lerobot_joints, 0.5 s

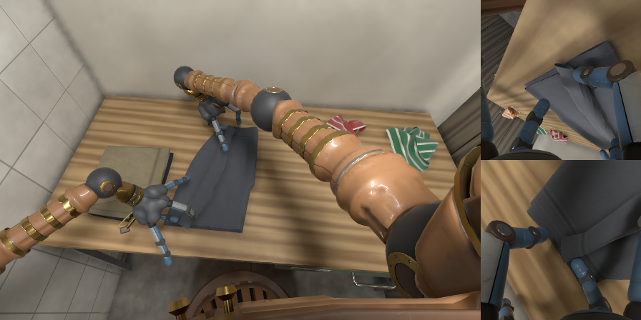R joints 1 66 -83 35 52 -103 -35, 788 -156 872, -19 -53 -83, 27 78 -56, 56, tips 0 -38 179, 143 0 160, 0 38 179, -146 0 157. L joints 73 59 -117 122 78 -67 -58, 418 105 875, -19 -53 -82, 27 78 -57, 58, tips 0 38 179, 144 0 160, 0 -39 179, -145 0 158. Torso joints 431. Base. Head -15 57. Camera 105 -15 1662, 52 -14 -84, -26 -97 0
{"right_j1.pos": 0.8, "right_j2.pos": 66.4, "right_j3.pos": -83.3, "right_j4.pos": 34.8, "right_j5.pos": 51.5, "right_j6.pos": -102.5, "right_j7.pos": -35.1, "right_grip.pos": 29, "right_thumb_x.pos": 0.0, "right_thumb_y.pos": -37.9, "right_thumb_z.pos": 178.5, "right_index_x.pos": 143.1, "right_index_y.pos": 0.1, "right_index_z.pos": 160.3, "right_middle_x.pos": -0.3, "right_middle_y.pos": 38.1, "right_middle_z.pos": 178.8, "right_ring_x.pos": -146.1, "right_ring_y.pos": -0.1, "right_ring_z.pos": 157.5, "left_j1.pos": 72.9, "left_j2.pos": 58.6, "left_j3.pos": -117.3, "left_j4.pos": 122.2, "left_j5.pos": 78.0, "left_j6.pos": -66.7, "left_j7.pos": -58.0, "left_grip.pos": 30, "left_thumb_x.pos": 0.0, "left_thumb_y.pos": 38.5, "left_thumb_z.pos": 178.6, "left_index_x.pos": 143.6, "left_index_y.pos": 0.0, "left_index_z.pos": 159.8, "left_middle_x.pos": 0.1, "left_middle_y.pos": -38.9, "left_middle_z.pos": 178.7, "left_ring_x.pos": -145.3, "left_ring_y.pos": 0.0, "left_ring_z.pos": 157.8, "t1.pos": 430.7, "forward.pos": 0.0, "left.pos": 0.0, "turn_left.pos": 0.0, "pan.pos": -15.0, "tilt.pos": 57.0}

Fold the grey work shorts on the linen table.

{"right_j1.pos": 19.5, "right_j2.pos": 62.2, "right_j3.pos": -81.0, "right_j4.pos": 66.1, "right_j5.pos": 52.1, "right_j6.pos": -104.7, "right_j7.pos": -30.2, "right_grip.pos": 21, "right_thumb_x.pos": 0.0, "right_thumb_y.pos": -30.0, "right_thumb_z.pos": 178.5, "right_index_x.pos": 146.4, "right_index_y.pos": 0.1, "right_index_z.pos": 157.1, "right_middle_x.pos": -0.3, "right_middle_y.pos": 29.0, "right_middle_z.pos": 178.8, "right_ring_x.pos": -145.8, "right_ring_y.pos": -0.1, "right_ring_z.pos": 157.7, "left_j1.pos": 60.9, "left_j2.pos": 59.9, "left_j3.pos": -113.7, "left_j4.pos": 128.2, "left_j5.pos": 64.0, "left_j6.pos": -75.6, "left_j7.pos": -33.5, "left_grip.pos": 21, "left_thumb_x.pos": 0.0, "left_thumb_y.pos": 30.6, "left_thumb_z.pos": 178.6, "left_index_x.pos": 146.5, "left_index_y.pos": 0.0, "left_index_z.pos": 157.0, "left_middle_x.pos": 0.1, "left_middle_y.pos": -29.5, "left_middle_z.pos": 178.7, "left_ring_x.pos": -145.7, "left_ring_y.pos": 0.0, "left_ring_z.pos": 157.5, "t1.pos": 430.6, "forward.pos": 0.1, "left.pos": -0.1, "turn_left.pos": 0.0, "pan.pos": -15.0, "tilt.pos": 57.0}
